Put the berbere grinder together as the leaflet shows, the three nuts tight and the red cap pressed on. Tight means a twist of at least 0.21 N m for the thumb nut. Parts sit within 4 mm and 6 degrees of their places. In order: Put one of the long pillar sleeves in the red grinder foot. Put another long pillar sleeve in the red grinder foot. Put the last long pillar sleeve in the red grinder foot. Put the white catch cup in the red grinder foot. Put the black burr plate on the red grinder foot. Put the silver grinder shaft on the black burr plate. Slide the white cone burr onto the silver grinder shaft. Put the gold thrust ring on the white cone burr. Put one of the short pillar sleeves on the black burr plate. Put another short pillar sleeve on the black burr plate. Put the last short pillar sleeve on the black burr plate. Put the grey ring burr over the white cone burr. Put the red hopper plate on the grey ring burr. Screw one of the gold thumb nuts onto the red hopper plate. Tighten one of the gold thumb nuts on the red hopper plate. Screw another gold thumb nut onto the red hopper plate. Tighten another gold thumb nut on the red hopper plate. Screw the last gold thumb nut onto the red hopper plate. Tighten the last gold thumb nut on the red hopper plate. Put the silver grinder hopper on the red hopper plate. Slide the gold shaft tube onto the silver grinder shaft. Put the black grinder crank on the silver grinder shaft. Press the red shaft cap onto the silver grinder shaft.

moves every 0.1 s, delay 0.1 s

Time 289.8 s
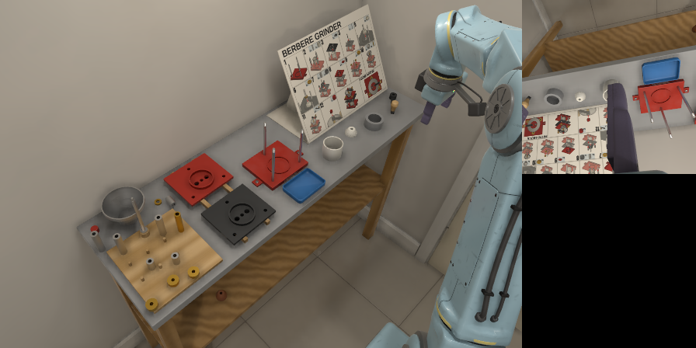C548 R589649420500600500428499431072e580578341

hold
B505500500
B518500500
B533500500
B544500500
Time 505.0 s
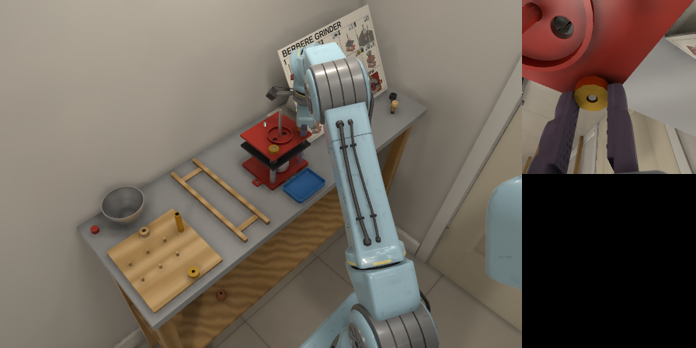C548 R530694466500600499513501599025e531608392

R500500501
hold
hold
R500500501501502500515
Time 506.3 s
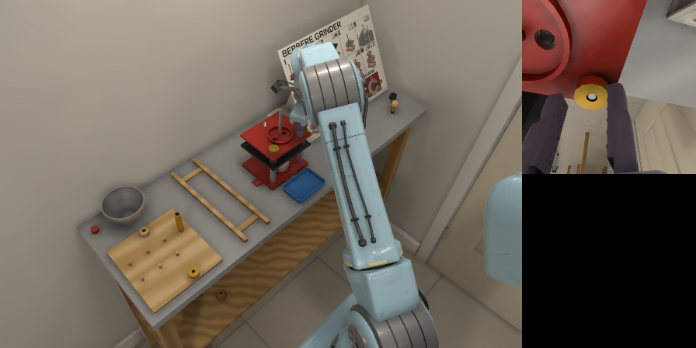C548 R530693466500600500535500594035e529608391

R487494469500490500500
R481498459500487500500
R478502454500485500500
R477505454500484500500
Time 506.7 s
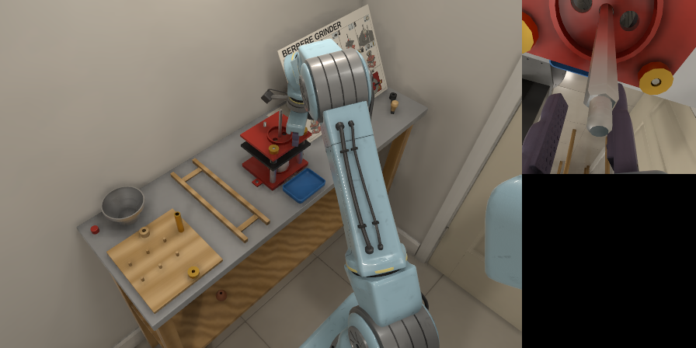C548 R524690451500600500519500598035e529599383

R475507455499484500500
R474508456499484500500
R473509456500484500500
R473509457500484500500
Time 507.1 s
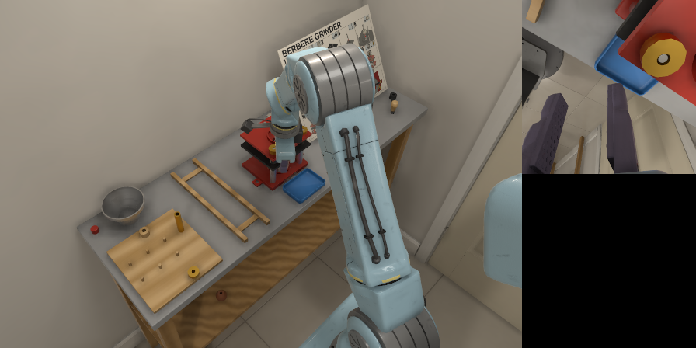C548 R513694431500600500495500600035e526590371

R471511457500483500500
R470512458499483500500
R469512459499483500500e490496487
R468512461500484500500e488498489
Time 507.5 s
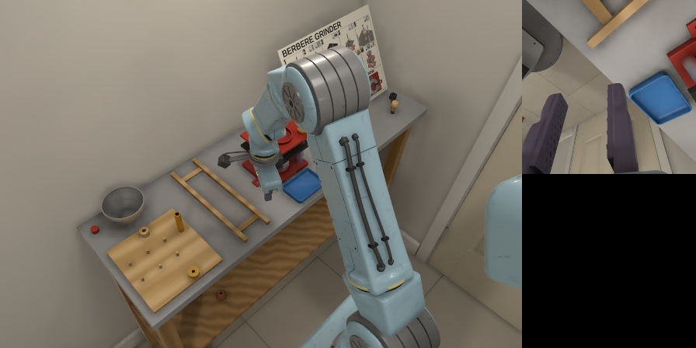C548 R500698413500600500470500595035e521586363

R467513461500483500500e485499489
R466513462500483500500e482502490
R465514463500483500500e480504490
R464515464500482500500
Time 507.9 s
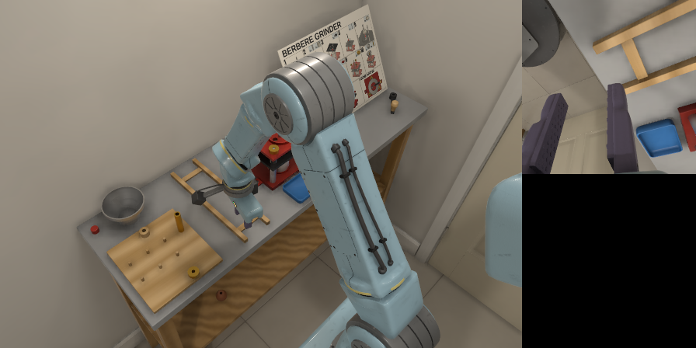C548 R486704396500600500446500584035e515586358

R464516466500482500500
R463516468500483500500
R463516471500484500500
R465516475500485500500
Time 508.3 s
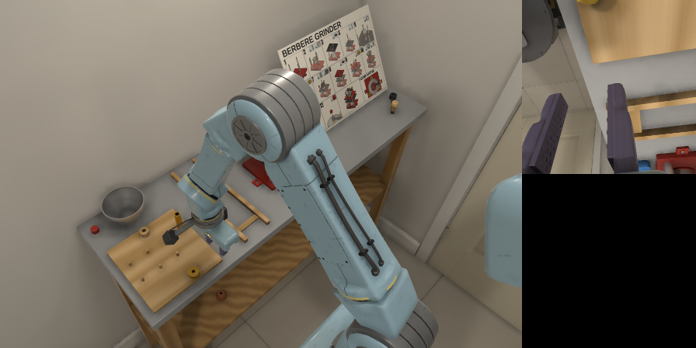C548 R470711381500600500426500567035e504590354

R470516479500487500500
R478514486500490500500
R487511492500494500500
R494506497
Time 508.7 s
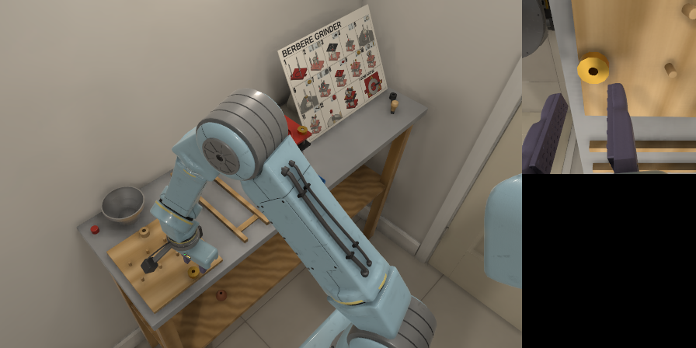C548 R458718373501600500415500553035e494595351

R498502499
hold
hold
R500506500
R500512500
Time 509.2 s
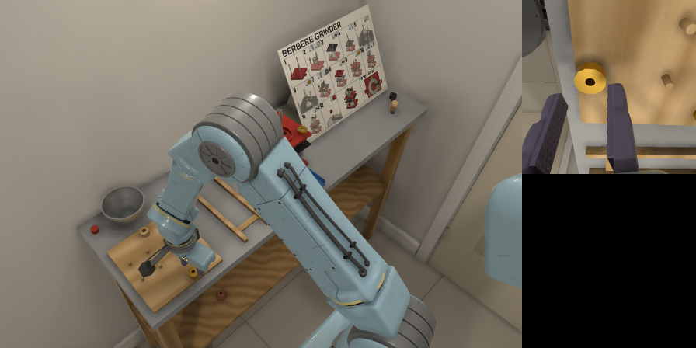C548 R457719373501600500415500552035e492597351

R501514499
R502511498
R502506499
hold
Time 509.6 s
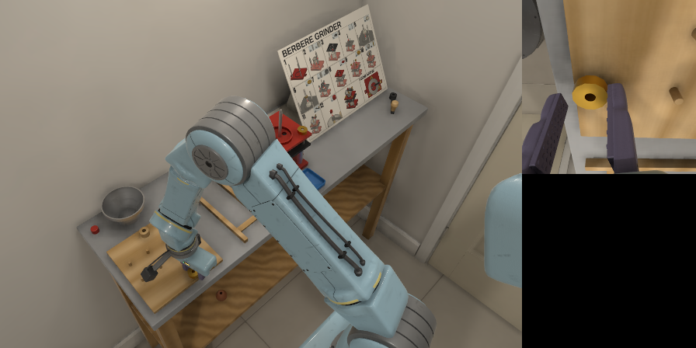C548 R458724372501600500415500552035e490600352

hold
R500500500499500500465
hold
hold
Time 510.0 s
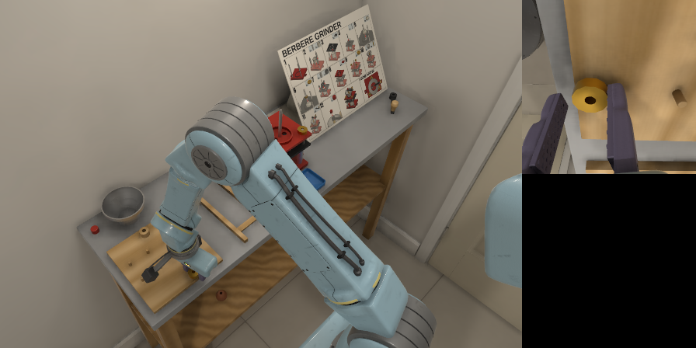C548 R458724372501600500415501552033e490600353

hold
hold
hold
hold
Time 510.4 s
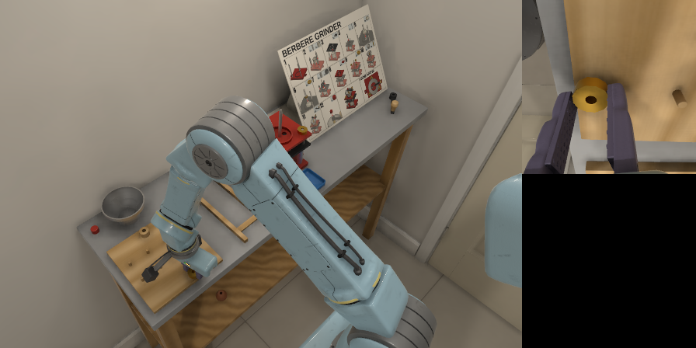C548 R458724372501600499415501552026e490600353

hold
R500490500
R501480502500499500500
R506475513500495500500
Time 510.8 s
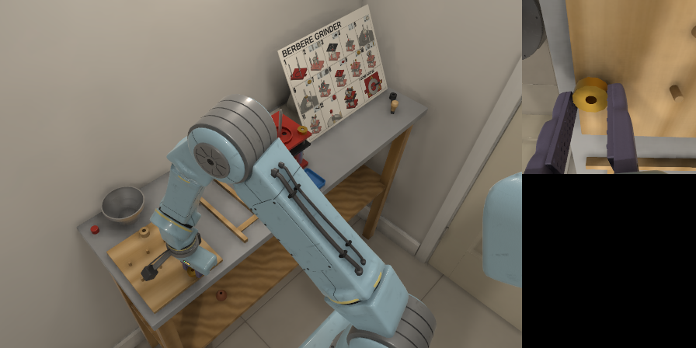C548 R458721372500600499415501552026e491599353

R511475526500490500500
R516476536500486500500e530489520
R519477541500484500500
R520479544500484500500
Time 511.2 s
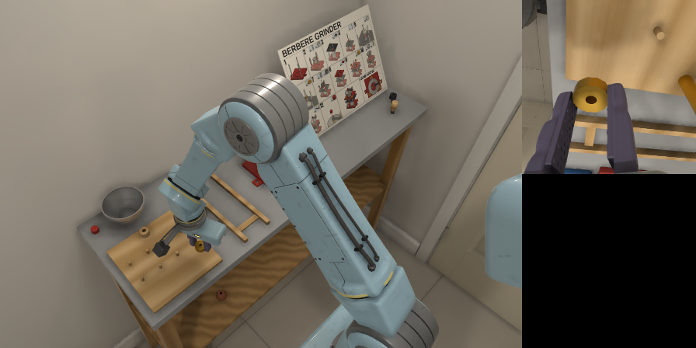C548 R463711384500600499407501537026e501593357

R520480544500483500500
R520481545500483500500
R520481545500483500500
R521482546500483500500
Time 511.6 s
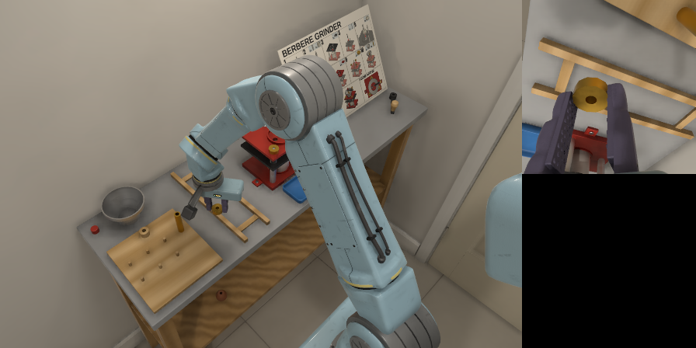C548 R472702404500600499401500512026e513592366

R521483546500482500500
R520484545501482500500
R521483546501483500500
R521484546500482500500
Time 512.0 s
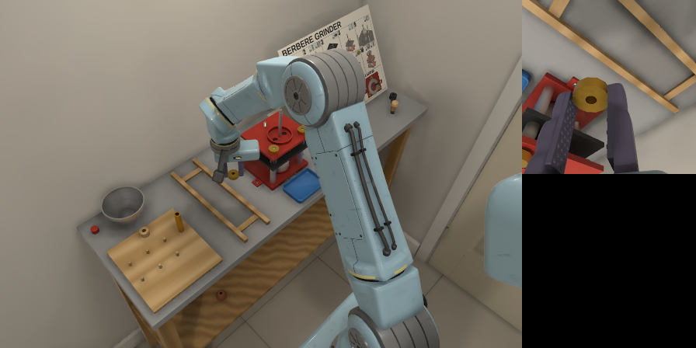C548 R481694424500600499401500485026e523593374

R521486547500482500500
R521487546500482500500
R521488546500482500500e516519523
R521490547500482500500e515522525
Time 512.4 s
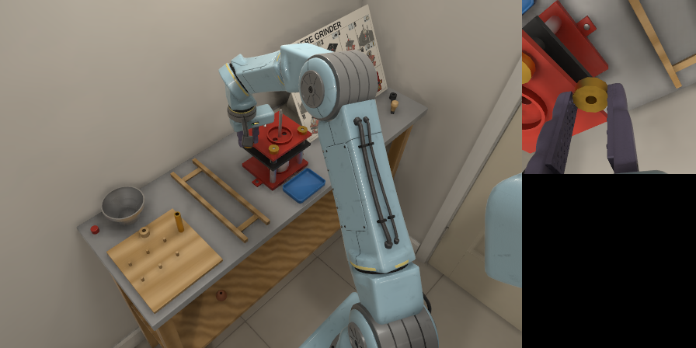C548 R490688445500600499409500458026e530599383

R521493546501483500500
R519498542501484500500
R516505535500486500500
R509512522500491500500
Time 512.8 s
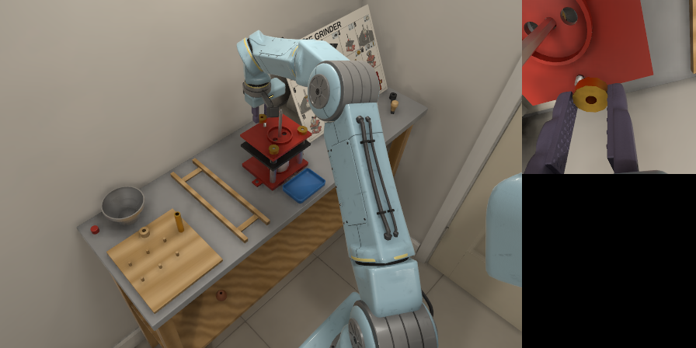C548 R499686464500600499422500437026e534609394

R503515508
R500509501
R500503500
hold
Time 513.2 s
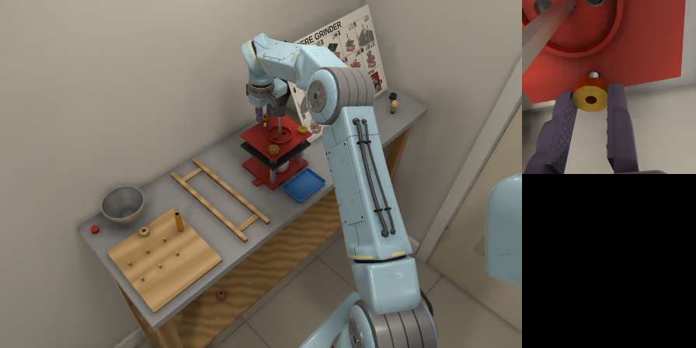C548 R500690468500600499426500433026e535616398

R500500500
hold
R500502500
R500504500
R500504500
R500503500
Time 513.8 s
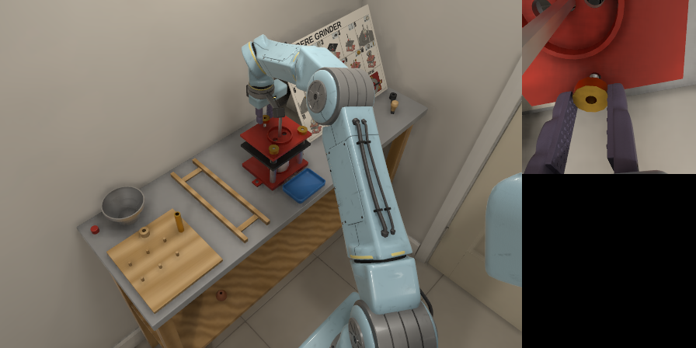C548 R500692468500600499426500433026e535616399

R500503499
R500504500
hold
R500500500
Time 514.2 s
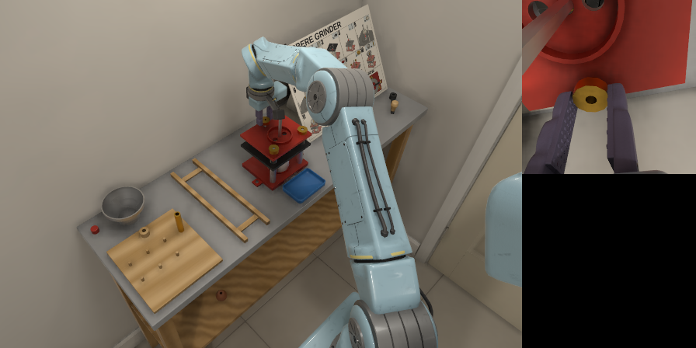C548 R500693468500600499426500433026e535616399

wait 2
R500502500
R500505500500501500500
R499504501500510500500
R499502503500521500500
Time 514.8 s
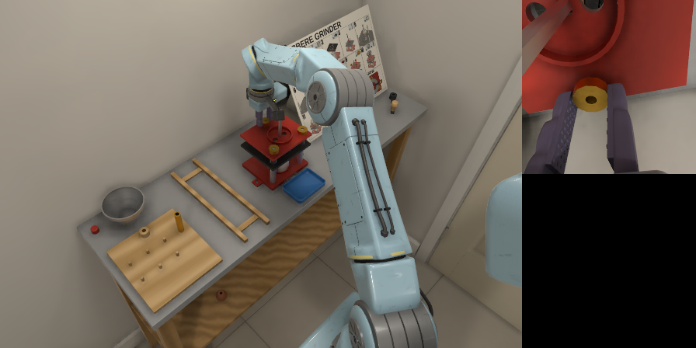C548 R500694468500600499425500433026e535617399

R498502504500531500500
R498502505500537500500
R499502505500540500500
R500502505500539500500
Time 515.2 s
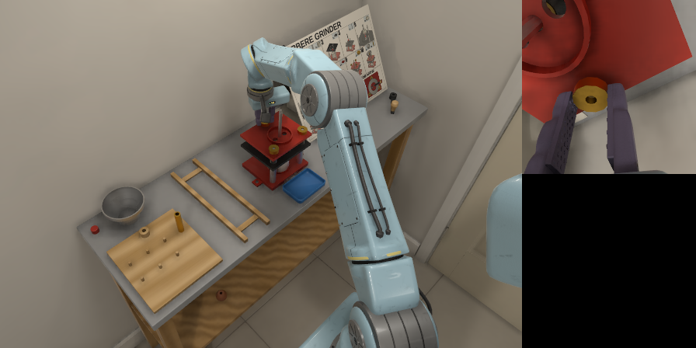C548 R500694469500600499404500471026e531618399

R500502505500534500500
R500502504500527500500
R500501502500515500500
R500501501500505500500
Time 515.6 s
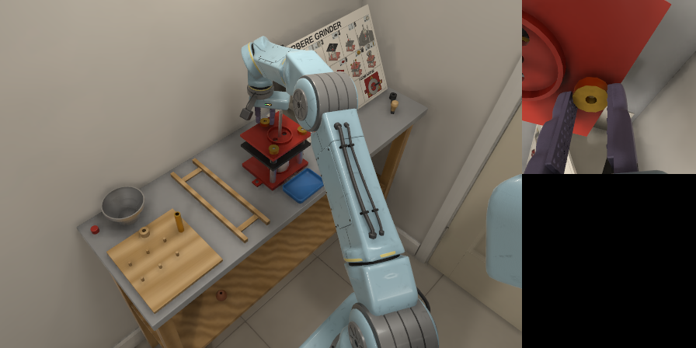C548 R500694471500600499402500521026e528619399

hold
hold
R500502501500500500515
R500502501500500500508
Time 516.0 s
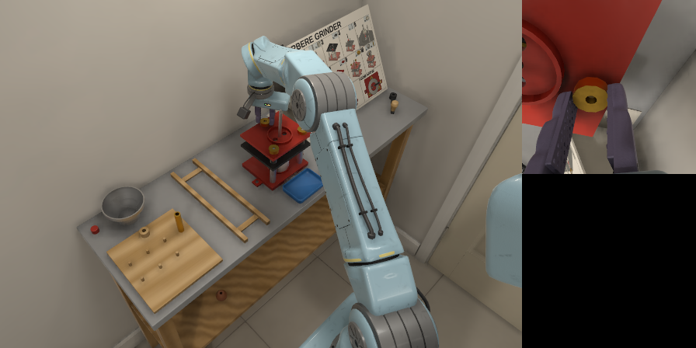C548 R500694471500600499403500525026e528619399

hold
hold
R499499499500492500500e505499500
R498499496500478500500
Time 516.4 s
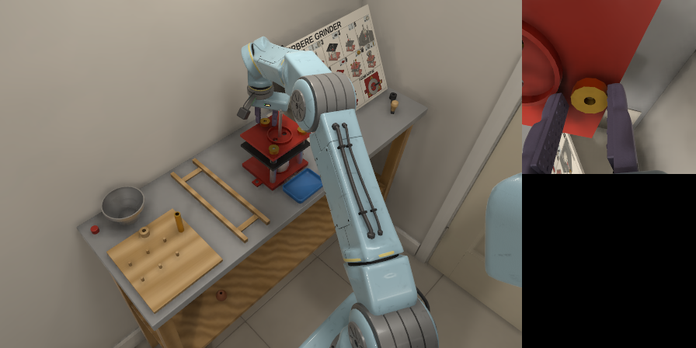C548 R500694471500600499403500525034e528619399

R498499494501463500500
R499499493501451500500
R502499493500446500500
R504499494499446500500
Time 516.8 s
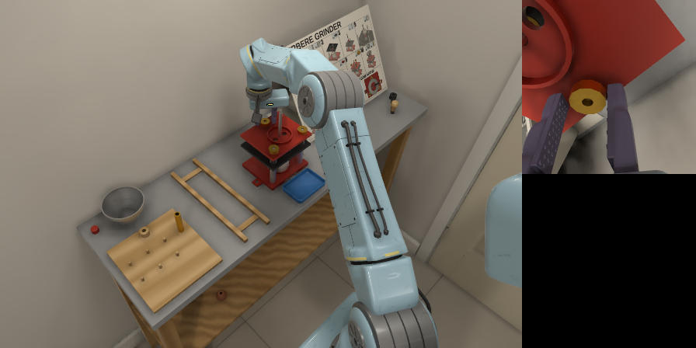C548 R499694469500600500404500473034e531617398

R505500494500446500500
R505500495500446500500
R506500497500447500500e518501503
R507500499500447500500
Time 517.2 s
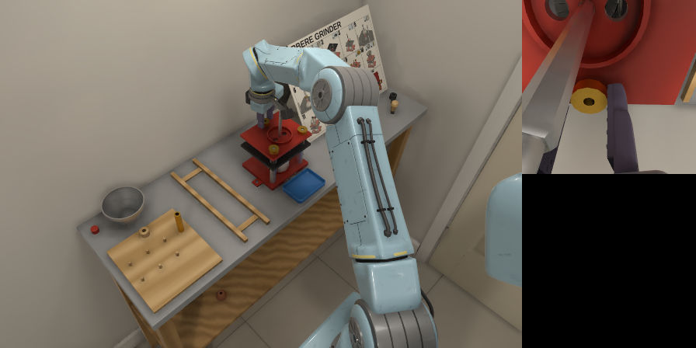C548 R501694466500600499455500411034e537615399

R508500500500449500500
R507500500500449500500
R507501502500451501500
R506500504500452501500
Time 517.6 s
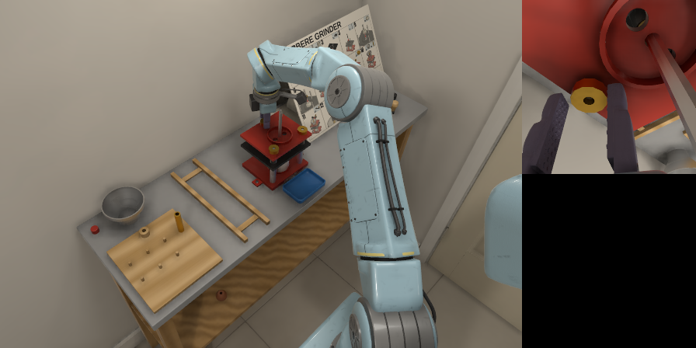C548 R504694466501600500532499405034e544616400

R505500505500451500500e515512508
R503500505500454500500e517516510
R502501506500460500500e512515509
R499501504500471500465e505510506
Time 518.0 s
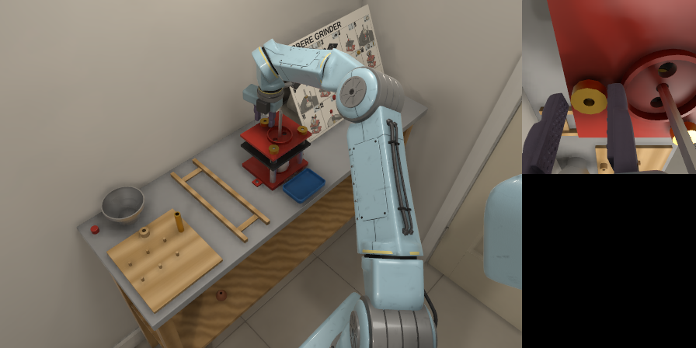C548 R507694468500600499587500451034e551621403

R499501502500487500500e501505503
hold
hold
hold
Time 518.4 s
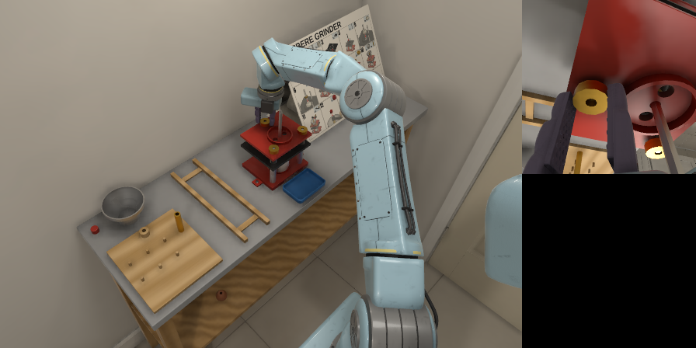C548 R506694469500600499597500475027e552624405

hold
R500500499500508500500
R499500498500523500500
R497501497500536500500e490491495
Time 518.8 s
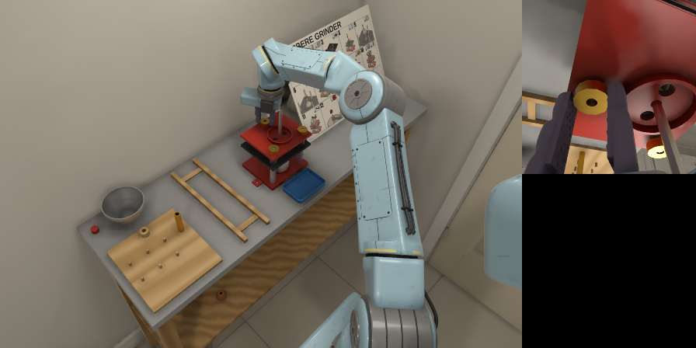C548 R506694469500600499596500471026e552623405

R496501496500543500500e482486492
R495500497500547500500e483487492
R495500498500550500500
R494500499500550500500
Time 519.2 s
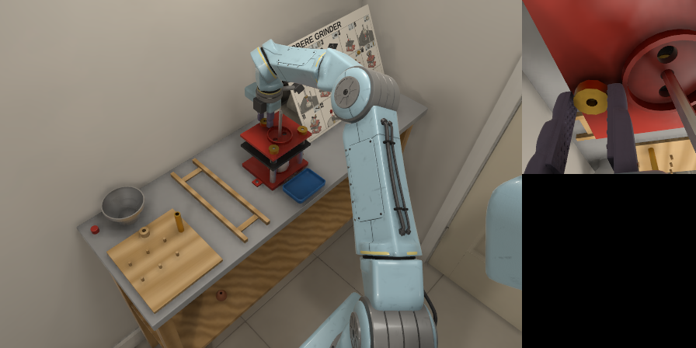C548 R505694467500600499560499420026e546619402

R494500500500552500500
R493500501500552500500
R494500502500552500500
R494500504500553500500
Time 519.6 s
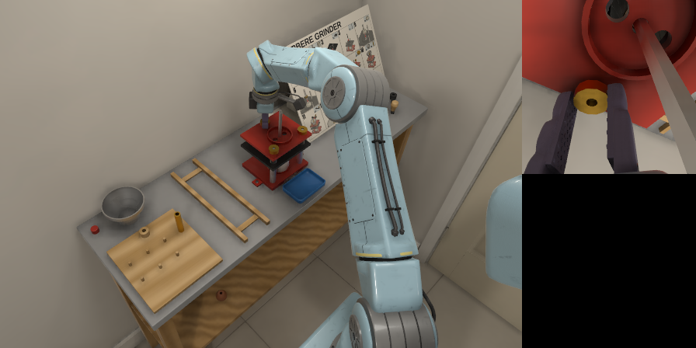C548 R503694467500600499487499401026e541616400

R495500505500554500500
R495500506500554500500e488504500
R497500507500554500500
R498500507500554500500
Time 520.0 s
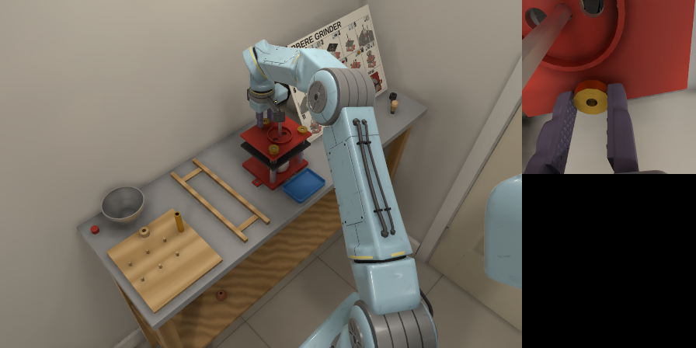C548 R500694468500600499419500441026e535617399

R499500507500550500500
R500500506500543500500
R501500505500531500500
R501500503500515500500
